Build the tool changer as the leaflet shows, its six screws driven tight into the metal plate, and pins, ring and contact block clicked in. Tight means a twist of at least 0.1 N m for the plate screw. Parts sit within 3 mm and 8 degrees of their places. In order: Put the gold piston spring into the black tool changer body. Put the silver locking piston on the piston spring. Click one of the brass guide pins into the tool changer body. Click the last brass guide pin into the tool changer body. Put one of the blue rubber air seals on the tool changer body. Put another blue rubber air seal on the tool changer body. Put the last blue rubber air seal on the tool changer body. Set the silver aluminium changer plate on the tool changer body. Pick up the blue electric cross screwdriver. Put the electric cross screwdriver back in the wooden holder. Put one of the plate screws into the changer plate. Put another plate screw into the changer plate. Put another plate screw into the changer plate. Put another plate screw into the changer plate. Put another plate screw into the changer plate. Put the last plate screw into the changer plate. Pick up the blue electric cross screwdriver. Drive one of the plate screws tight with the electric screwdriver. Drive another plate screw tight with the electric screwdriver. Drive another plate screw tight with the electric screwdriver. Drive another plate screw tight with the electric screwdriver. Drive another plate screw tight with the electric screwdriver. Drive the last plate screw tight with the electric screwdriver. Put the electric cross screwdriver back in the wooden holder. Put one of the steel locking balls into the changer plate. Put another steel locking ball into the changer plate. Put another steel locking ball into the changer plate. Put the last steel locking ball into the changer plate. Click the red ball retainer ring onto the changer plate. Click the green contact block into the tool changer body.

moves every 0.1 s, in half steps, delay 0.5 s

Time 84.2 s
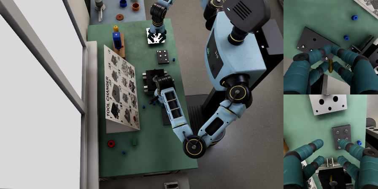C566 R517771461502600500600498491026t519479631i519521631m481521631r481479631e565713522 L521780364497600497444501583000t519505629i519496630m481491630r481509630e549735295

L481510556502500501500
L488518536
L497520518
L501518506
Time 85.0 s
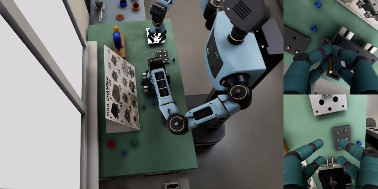C566 R517771461502600500600498491026t519479631i519521631m481521631r481479631e565713522 L513783387498600497445501583000t519505629i519496630m481491630r481509630e537737317

L502504497
L504510495502500501500
L505514494
L505516494504500501500
L504514495
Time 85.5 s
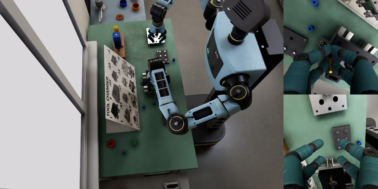C566 R517771461502600500600498491026t519479631i519521631m481521631r481479631e565713522 L513785387497600497445501583000t519505629i519496630m481491630r481509630e538738317

L502512497
L501508498
hold
hold
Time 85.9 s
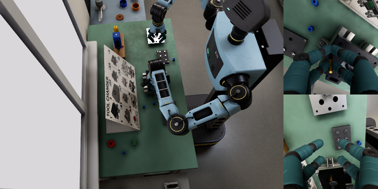C566 R517771461502600500600498491026t519479631i519521631m481521631r481479631e565713522 L513787387497600498445500583000t519505629i519496630m481491630r481509630e538739316

hold
hold
L501498498
hold
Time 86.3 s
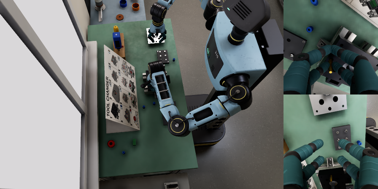C566 R517771461502600500600498491026t519479631i519521631m481521631r481479631e565713522 L513789387497600499445499583000t519505629i519496630m481491630r481509630e539740316

hold
L501498498
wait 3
L500498500
hold
L500500500
L501504498
L502506497
L502506497
L500504497
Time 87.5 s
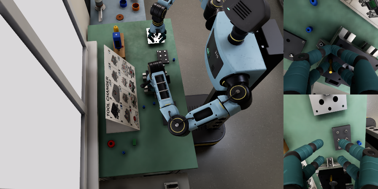C566 R517771461502600500600498491026t519479631i519521631m481521631r481479631e565713522 L513788387497600499445499583000t519505629i519496630m481491630r481509630e539739316

L498504499
L500506500
hold
hold
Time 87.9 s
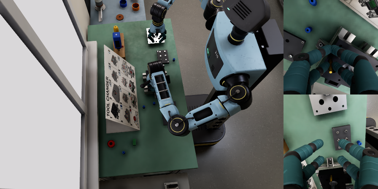C566 R517771461502600500600498491026t519479631i519521631m481521631r481479631e565713522 L513789387497600499445499583000t519505629i519496630m481491630r481509630e539740316

L501500498
hold
hold
hold
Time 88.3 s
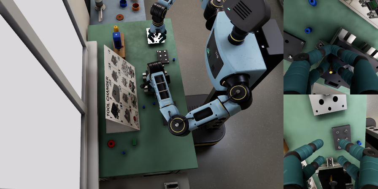C566 R517771461502600500600498491026t519479631i519521631m481521631r481479631e565713522 L513790387497600499445499583000t519505629i519496630m481491630r481509630e539740316

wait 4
L504500498
hold
L502502497
L501504498
hold
L504506498
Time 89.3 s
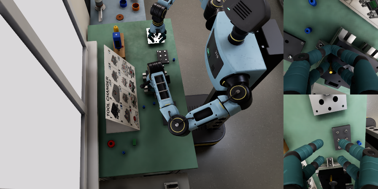C566 R517771461502600500600498491026t519479631i519521631m481521631r481479631e565713522 L513790387497600499445499583000t519505629i519496630m481491630r481509630e539740316

hold
L504506498
L504508498
L504508498
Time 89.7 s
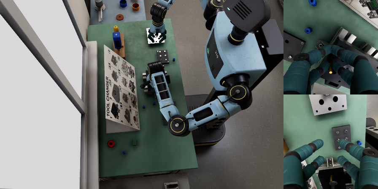C566 R517771461502600500600498491026t519479631i519521631m481521631r481479631e565713522 L513790387497600499445499583000t519505629i519496630m481491630r481509630e539740316

L504510498
hold
L504512501
hold
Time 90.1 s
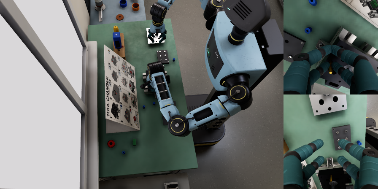C566 R517771461502600500600498491026t519479631i519521631m481521631r481479631e565713522 L513790387497600500445499583000t519505629i519496630m481491630r481509630e539740316

L504512498
L504512498
L502514497
L502514497
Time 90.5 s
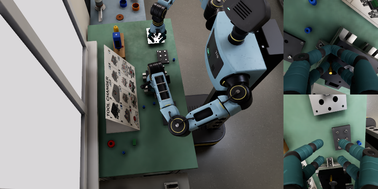C566 R517771461502600500600498491026t519479631i519521631m481521631r481479631e565713522 L513791387497600500445499583000t519505629i519496630m481491630r481509630e539740316

L502512497
L504510498
hold
hold
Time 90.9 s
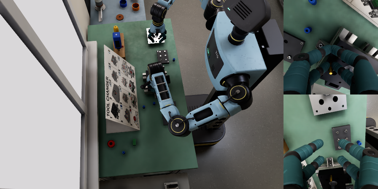C566 R517771461502600500600498491026t519479631i519521631m481521631r481479631e565713522 L513791387497600500445499583000t519505629i519496630m481491630r481509630e539741316

L506508499
L504504501
L504502501
L506498499
L506496499
L504494501
hold
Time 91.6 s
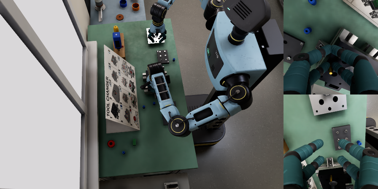C566 R517771461502600500600498491026t519479631i519521631m481521631r481479631e565713522 L513792387497600500445499583000t519505629i519496630m481491630r481509630e539741316

hold
L504496498
hold
hold
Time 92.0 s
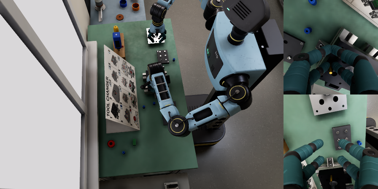C566 R516771461502600500600498491026t519479631i519521631m481521631r481479631e566713522 L513792387497600499445499583000t519505629i519496630m481491630r481509630e539741316

L503498500
hold
hold
hold
Lt500480488
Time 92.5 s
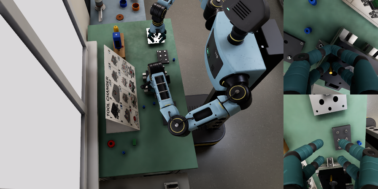C566 R517771461502600500600498491026t519479631i519521631m481521631r481479631e566713522 L513791387497600499445499583000t519505629i519496630m481491630r481509630e539740316

Lt500486491i500525482m500526483r500474483
Lt500500498i500505495m500508495r500492495
Lt500513501i500487500m500491500r500509500
Lt500515502i500483502m500488501r500512501
Lm500487501r500513501
L502500497t500506501m500492501r500508501
Li500496500m500497500r500503500
hold
Lm500501500
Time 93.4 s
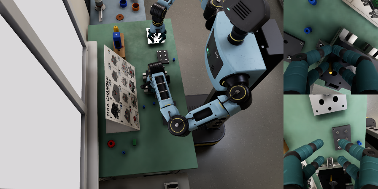C566 R517771461502600500600498491026t519479631i519521631m481521631r481479631e566713522 L513791387497600499445499583010t519515630i519488630m481486630r481514630e539740316

hold
hold
L501486498
L501474498
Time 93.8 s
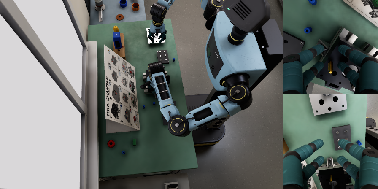C566 R517771461502600500600498491026t519479631i519521631m481521631r481479631e565713522 L513791387497600499445499583025t519521631i519479631m481479631r481521631e539740316

L501456496500506500500
L500448490500512500500
L496452485500524500500
L494462481499534502500
L492476474499542502500
L490484470499546502500
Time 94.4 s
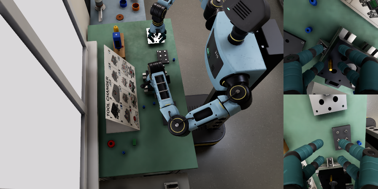C566 R517771461502600500600498491026t519479631i519521631m481521631r481479631e565713522 L513788386497600499445499584025t519521631i519479631m481479631r481521631e539739316

L490492467500546500500
L491496466500544500500
L489500464500544500500
L489500464499544502500
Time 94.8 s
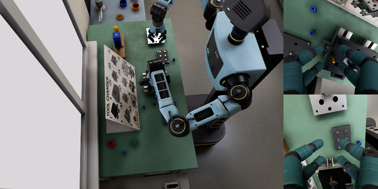C566 R517771461502600500600498491026t519479631i519521631m481521631r481479631e565713522 L511781384496600500461499592025t519521631i519479631m481479631r481521631e538735313

L488502466497544500500
L488502466497544500500
L487504468500546500500
L488506466500546500500
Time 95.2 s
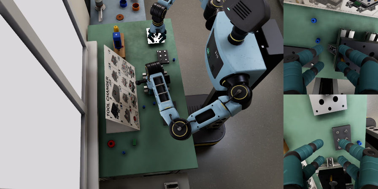C566 R517771461502600500600498491026t519479631i519521631m481521631r481479631e565713522 L509780378496600501488499599025t519521631i519479631m481479631r481521631e539733309

L490510467500544500500
L491514468499544502500
L493520470499544502500
L492524471499544502500
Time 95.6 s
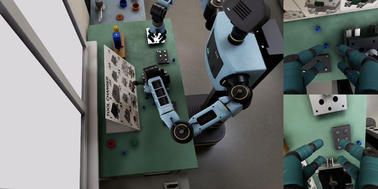C566 R517771461502600500600498491026t519479631i519521631m481521631r481479631e566713522 L506780373496600501515500599025t519521631i519479631m481479631r481521631e541731305

L493526472499544502500
L494530475500542500500
L492542477500532500500
L491556478500522500500
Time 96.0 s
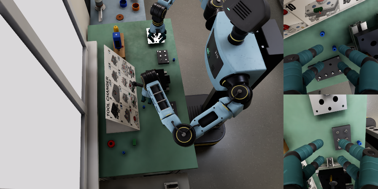C566 R517771461502600500600498491026t519479631i519521631m481521631r481479631e566713522 L503783368496600502541500591025t519521631i519479631m481479631r481521631e542731302

L492560484
L496556489
L499542494
L501528496
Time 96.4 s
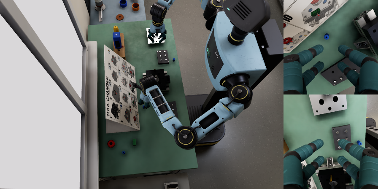C566 R517771461502600500600498491026t519479631i519521631m481521631r481479631e566713522 L501788364497600502563500578025t519521631i519479631m481479631r481521631e544731300

hold
hold
hold
L503500500
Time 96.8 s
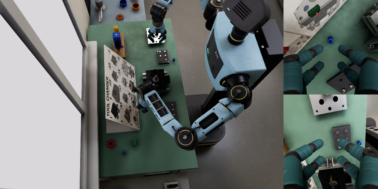C566 R517771461502600500600498491026t519479631i519521631m481521631r481479631e566713522 L500798362497600502566500575025t519521631i519479631m481479631r481521631e545735300

hold
hold
L502502501
L502508501
L502518501
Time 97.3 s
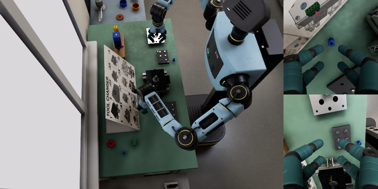C566 R517771461502600500600498491026t519479631i519521631m481521631r481479631e566713522 L500800361497600502566501575025t519521631i519479631m481479631r481521631e545735300

L502526501
L502528501
L502524501
L502518501
L502512501
hold
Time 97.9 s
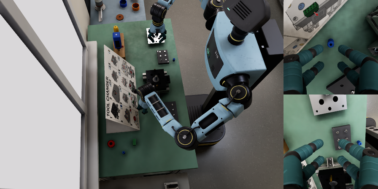C566 R517771461502600500600498491026t519479631i519521631m481521631r481479631e565713522 L500802362497600502566501575025t519521631i519479631m481479631r481521631e545736301

hold
hold
L502500497
L504500495
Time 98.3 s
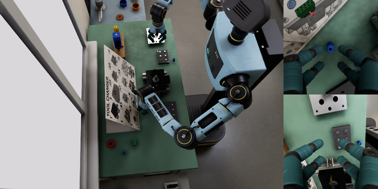C566 R517771461502600500600498491026t519479631i519521631m481521631r481479631e565713522 L499806362497600502566500575025t519521631i519479631m481479631r481521631e545738302

L504500495
L504500495
hold
hold
hold
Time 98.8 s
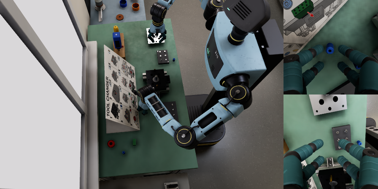C566 R517771461502600500600498491026t519479631i519521631m481521631r481479631e565713522 L499807362497600502566501575025t519521631i519479631m481479631r481521631e545738302

Lt500495500i500504500m500504500r500496500
hold
Li500504500m500504500
Lt500495500i500504500m500504500r500496500
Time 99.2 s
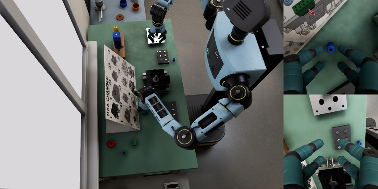C566 R517771461502600500600498491026t519479631i519521631m481521631r481479631e565713522 L500807362497600502566501575025t519521631i519479631m481479631r481521631e546738302

Lt500495500i500504500m500504500r500496500
Li500504500m500504500r500496500
Lt500495500i500504500m500504500r500496500
Lt500501500i500499500m500504500r500496500
Lt500501500i500499500m500504501r500496501
Lm500504500r500496500
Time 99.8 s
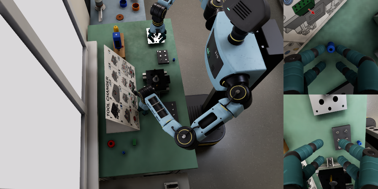C566 R517771461502600500600498491026t519479631i519521631m481521631r481479631e565713522 L500807362497600502566501575014t519514631i519484631m481484631r481517631e546738302

Lm500504500r500496500
Lm500505500r500495500
Lm500505500r500495500
Lt500498500i500502500m500501500r500499500
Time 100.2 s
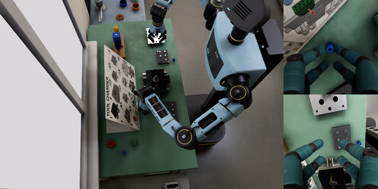C566 R517771461502600500600498491026t519479631i519521631m481521631r481479631e565713522 L500807362496600502566501575013t519513631i519484631m481489631r481512631e546738302

Lt500494498i500508497m500506497r500494497
Lt500491496i500514495m500511494r500489494
Lt500491496i500514495m500512494r500488494
Li500513495
Li500513495
hold
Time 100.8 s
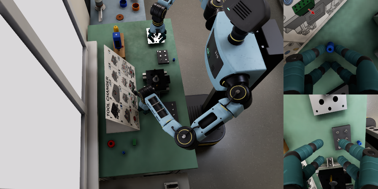C566 R517771461502600500600498491026t519479631i519521631m481521631r481479631e565713522 L500807362496600502566501575012t519513631i519485631m481493631r481508631e546738302

L501492498t500492497i500514494m500512494r500488494
L501480498
L503458500
L503438502t500491497m500513494
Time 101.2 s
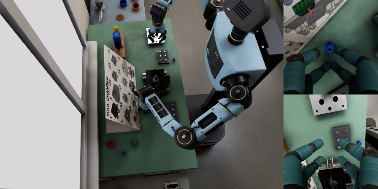C566 R517771461502600500600498491026t519479631i519521631m481521631r481479631e565713522 L500807362497600502566501575008t519511630i519486631m481495630r481506630e546738302

L507424508500492500500i500515494r500487493
L512416511500482500500
L518414516500472500500
L522414521498464499500
L527418528498462499500
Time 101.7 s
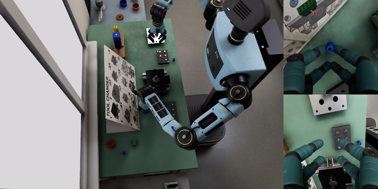C566 R517771461502600500600498491026t519479631i519521631m481521631r481479631e565713522 L500803362496600502566501575008t519511631i519486631m481495630r481506630e545736301

L534424535500460497500
L541442548501460498500
L549464562501460498500
L553484570500460500500
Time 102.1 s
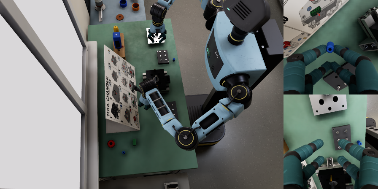C566 R517771461502600500600498491026t519479631i519521631m481521631r481479631e565713522 L502788364495600502557501582008t519511631i519487631m481495631r481506630e544731300

L553496572500460500500
L553502572500460500500
L550504573501462498500
L552506571501472498500
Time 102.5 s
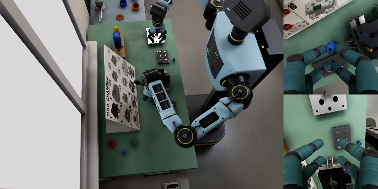C566 R517771461502600500600498491026t519479631i519521631m481521631r481479631e565713522 L508776370496600501536501593008t519511631i519487631m481495631r481506630e541729303

L550508570501484498500
L541524558
L528540543
L518550523
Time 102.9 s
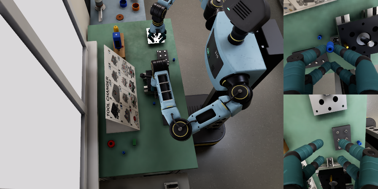C566 R517771461502600500600498491026t519479631i519521631m481521631r481479631e565713522 L517775383495600500513501599008t519511631i519487631m481495631r481506630e537731312

L510550510
L506538502
L504526501
L503512500
